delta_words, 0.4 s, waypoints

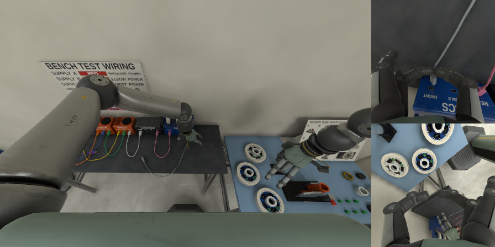R 401 540 207, -17 98 5, -59 -6 -80, 15, tips 0 -17 129, 23 103 129, 0 16 131, -23 99 133. L 15 668 395, 8 98 17, -100 8 2, 0, tips 0 9 130, 23 -77 145, 0 -6 132, -23 -78 145. Base. Head 0 51. Camera 703, 0 78 63, 100 0 0

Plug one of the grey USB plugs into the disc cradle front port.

R right 0 tipaway 0 open 1t500500500i500500500m500500500r500504496 L down 1 near 6 tipaway 1 cw 6 tipleft 1t500495497i500499500m500508495r500500500 B500500500 E500499
